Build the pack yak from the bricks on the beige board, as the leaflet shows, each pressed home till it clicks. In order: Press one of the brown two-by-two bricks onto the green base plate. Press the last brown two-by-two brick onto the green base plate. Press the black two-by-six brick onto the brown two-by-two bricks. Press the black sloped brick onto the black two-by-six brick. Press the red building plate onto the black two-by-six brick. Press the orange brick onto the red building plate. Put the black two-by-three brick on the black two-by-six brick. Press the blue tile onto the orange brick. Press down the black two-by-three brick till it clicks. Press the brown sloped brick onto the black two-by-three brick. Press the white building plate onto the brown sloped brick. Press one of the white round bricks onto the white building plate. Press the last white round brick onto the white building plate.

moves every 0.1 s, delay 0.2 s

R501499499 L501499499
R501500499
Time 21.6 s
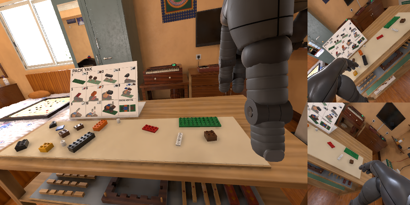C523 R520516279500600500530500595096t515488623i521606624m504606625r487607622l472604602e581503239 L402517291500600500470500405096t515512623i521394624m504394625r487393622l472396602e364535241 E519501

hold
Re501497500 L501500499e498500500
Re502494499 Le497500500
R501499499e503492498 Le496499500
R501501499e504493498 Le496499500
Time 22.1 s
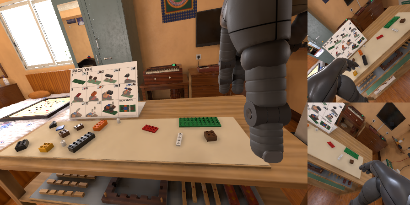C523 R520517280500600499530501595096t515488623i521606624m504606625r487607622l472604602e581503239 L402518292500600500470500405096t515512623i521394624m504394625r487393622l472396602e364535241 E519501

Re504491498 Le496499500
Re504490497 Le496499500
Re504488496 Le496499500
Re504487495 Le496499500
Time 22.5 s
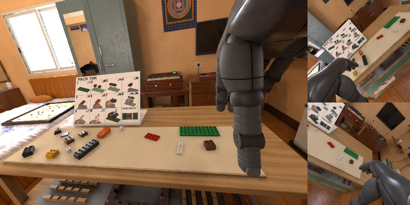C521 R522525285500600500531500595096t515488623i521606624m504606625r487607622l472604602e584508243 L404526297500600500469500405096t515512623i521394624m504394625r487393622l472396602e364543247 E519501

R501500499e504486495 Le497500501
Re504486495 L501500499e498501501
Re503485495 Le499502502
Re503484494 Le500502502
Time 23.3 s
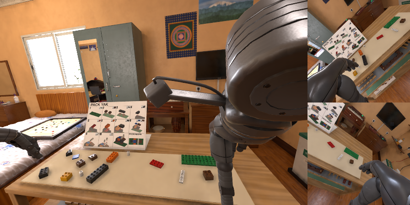C514 R528551301500600500532501595096t515488623i521606624m504606625r487607622l472604602e593522253 L410552315500600500468500405096t515512623i521394624m504394625r487393622l472396602e368568265 E519501

Re501485495 Le504501497
Re501486495 L500498499e505501497
R501498499e500486496 Le506501496
Re500485496 Le506501495
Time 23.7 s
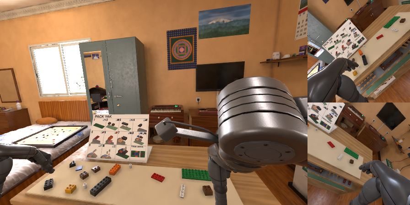C511 R531563309500600499533501595096t515488623i521606624m504606625r487607622l472604602e596529258 L413565323500600500468500405096t515512623i521394624m504394625r487393622l472396602e372581273 E519501

R500499498e500485496 L501498498e507500494
Re500485496 Le507500493
Re499486497 Le507500493
R501499499e499489498 Le506500494
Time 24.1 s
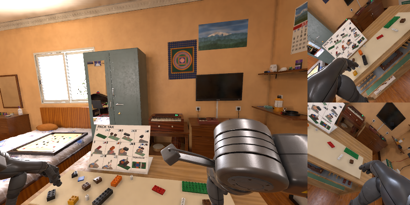C508 R533574315500600500533500594096t515488623i521606624m504606625r487607622l472604602e599534263 L415576330500600500467500405096t515512623i521394624m504394625r487393622l472396602e377592278 E519501

R501498499e499491498 Le504499495
Re499493499 L501498499e503498495
Le503498496
hold
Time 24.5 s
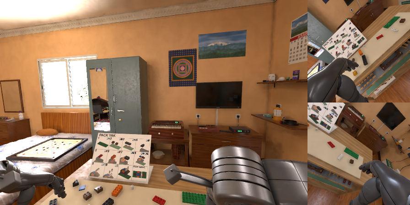C506 R535583320500600499533501594096t515488623i521606624m504606625r487607622l472604602e600538266 L417585334500600500467500406096t515512623i521394624m504394625r487393622l472396602e381601280 E519501

R501498499 L501498499
R501498499
hold
hold
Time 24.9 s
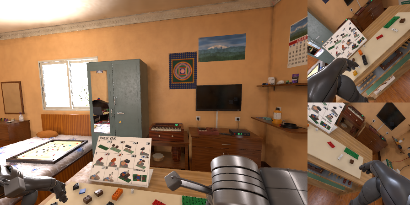C505 R535586321500600500533501594096t515488623i521606624m504606625r487607622l472604602e601540267 L418587336500600500467500406096t515512623i521394624m504394625r487393622l472396602e382604281 E519501

E500501
E503515
E508543
E514577
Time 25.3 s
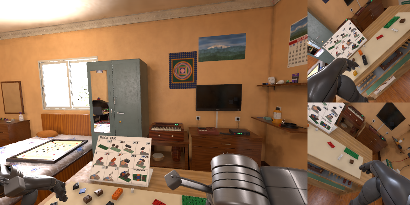C506 R535586321500600500533500594096t515488623i521606624m504606625r487607622l472604602e601540267 L418587336500600500467500406096t515512623i521394624m504394625r487393622l472396602e382603281 E519501

E520607
E523625
E523627
E520613
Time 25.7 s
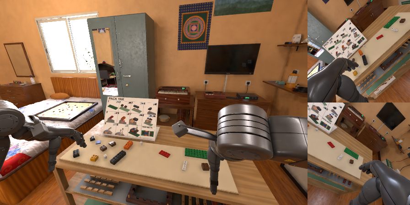C525 R541577318500600500539500592096t515488623i521606624m504606625r487607622l472604602e604532261 L425579340500600500461500408096t515512623i521394624m504394625r487393622l472396602e386595288 E523521

E515585
hold
hold
hold
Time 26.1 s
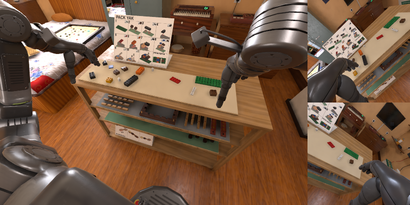C551 R549567319500600500546500589096t515488623i521606624m504606625r487607622l472604602e606522256 L435569350500600500454500411096t515512623i521394624m504394625r487393622l472396602e392585301 E527547

hold
hold
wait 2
B502500500
B509502497
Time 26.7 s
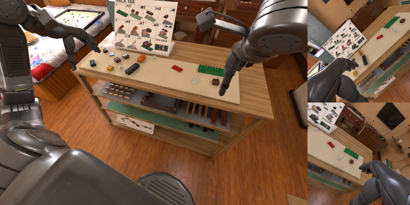C554 R550566319500600500547500588096t515488623i521606624m504606625r487607622l472604602e607521256 L436568351500600500453500412096t515512623i521394624m504394625r487393622l472396602e392584303 E528550

B521505493
B534508489
B545509487
B553511484
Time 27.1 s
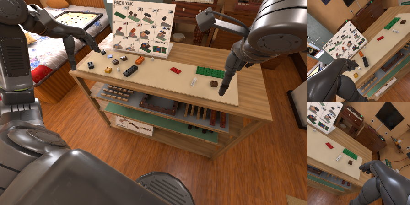C553 R550566320500600501547500588096t515488623i521606624m504606625r487607622l472604602e607521257 L436567352500600501453501412096t515512623i521394624m504394625r487393622l472396602e392584303 E528550

B556512483
B556512483
B553510484
B547509486
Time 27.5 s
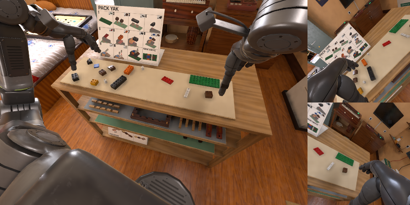C554 R550567319500600499547501588096t515488623i521606624m504606625r487607622l472604602e605521253 L436568351500600500453500412096t515512623i521394624m504394625r487393622l472396602e391584298 E528550

B536508489
B525505492
B512502496
hold
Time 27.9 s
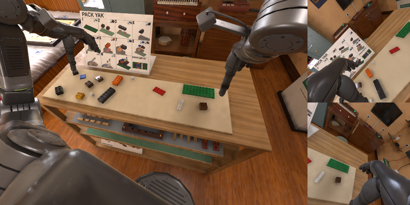C554 R549567319499600499547501588096t515488623i521606624m504606625r487607622l472604602e606520253 L435568351500600500453500412096t515512623i521394624m504394625r487393622l472396602e391584299 E528550

hold
hold
hold
hold
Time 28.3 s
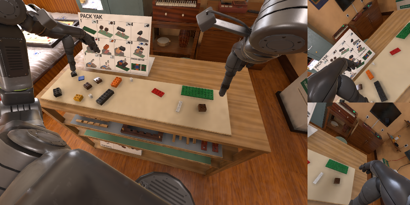C554 R549566319500600500547500588096t515488623i521606624m504606625r487607622l472604602e607520257 L436567351500600500453500412096t515512623i521394624m504394625r487393622l472396602e392584303 E528550

hold
hold
hold
hold
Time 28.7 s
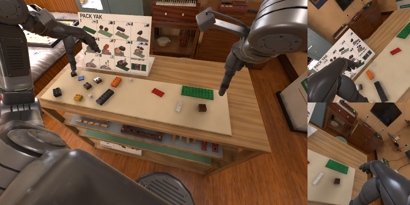C554 R550566319500600500547501588096t515488623i521606624m504606625r487607622l472604602e606521256 L436568351500600500453500412096t515512623i521394624m504394625r487393622l472396602e392584302 E528550

Li501500500r500505501
Lm501500500r500528499l501515506
Li502500500m502500500r501560478l505546502
Lr502559452l507563478
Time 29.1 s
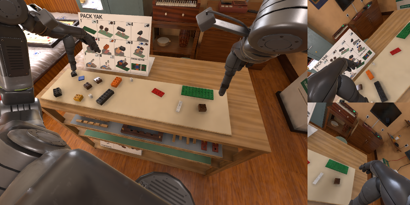C554 R550566319500600500547500588096t515488623i521606624m504606625r487607622l472604602e607521256 L436568351500600500453500412096t515512623i522395624m504394625r487396622l472396602e392584303 E528550

Lr504534447l506547454
Ll504519457
Lr500500488l500500479
Ll500498495
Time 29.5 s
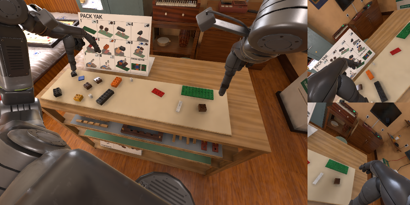C554 R550566319500600500547500588096t515488623i521606624m504606625r487607622l472604602e607521256 L436568351500600500453500412096t515512623i523394624m506394625r490460572l479463573e392584303 E528550

R504504499500499500500 L505501498500501500500t500496501i501507501m500504500l500500497e498499498
R514514499500497500500 L517505495500505500500t500490501i501513501m500510500l501500498e492494494
R526527498500495500500 L533510493500509500500t500489501i500514501m500512500e485486490
R538539498500493500500 L548516491500513500500t500487500i500512500m500512500e481475490
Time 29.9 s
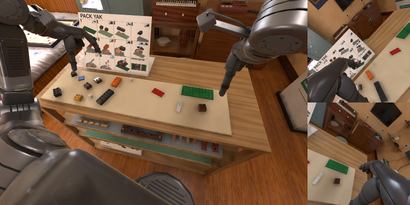C554 R550567319500600500546500589096t515488623i521606624m504606625r487607622l472604602e607521256 L437568351500600500453500412096t515510624i524399625m506396625r490460566l478461561e392584302 E528550

R544545498501492501500 L556520491500515500500t500488500i500511500m500512500e486474497
R545547498501492501500 L558522491500516500500t500487500i500511500m500512500e496480507
R543545498501492500500 L558522491501516499500t500487500i500510500m500512500e506487515
R541543498500492499500 L557522492501516499500t500495500i500505500m500506500e520506524
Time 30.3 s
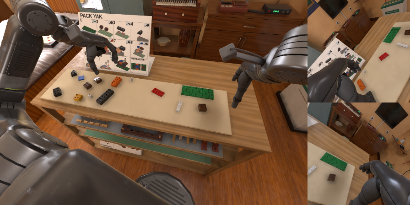C554 R565583319499600500537500593096t515488623i521606624m504606625r487607622l472604602e617531248 L455575348499600500438499422065t515494624i524416626m506412625r490460566l479461560e386575300 E528550

R538541498500493500500 L557522492500516499500t500497500i500503500m500505500e534522531
R532534499501494500500 L558522490500517499500t500497500m500503500e543532531
R525525499501496500500 L559523489501517499500t500493499i500505499m500504499r500500499l500500499
R515513499 L561523488501517499500t500499500i500501500m500502500
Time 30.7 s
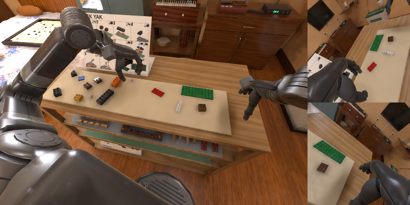C554 R580600319500600500527501596096t515488623i521606624m504606625r487607622l472604602e625542236 L477585345499600500422499437049t515486624i524423626m506421625r490460566l479461560e393575309 E528550

R506505499500499500500 L563523489500517499500t500496500i500502500m500503500
L563523489500518499500t500501500i500498500m501500500
L563524490501518499500r500500501
R499498499 L562523490501517499500t500502500l500500501
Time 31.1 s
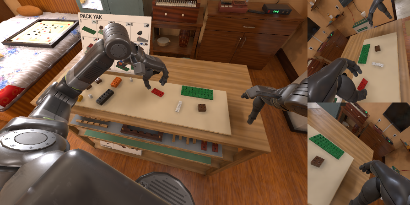C554 R586606319500600500524500597096t515488623i521606624m504606625r487607622l472604602e627546231 L501595341499600500410499457041t515481624i524425625m506425625r490460565l479461559e412587319 E528550

L561521489501517500500
L560521490500517500500
L559522491500517499500
L556522492500516499500
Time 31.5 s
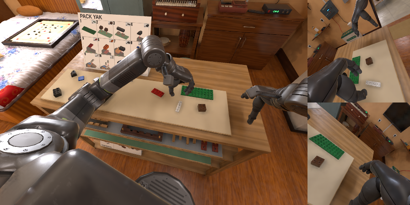C554 R585606319500600500524500597096t515488623i521606624m504606625r487607622l472604602e627546231 L526604337499600500402499481043t515483624i524424625m507424625r490460566l478461560e433594324 E528550

L551520492501515499500
L536519494501510499500
L520519497500506499500
L507513499500502499500
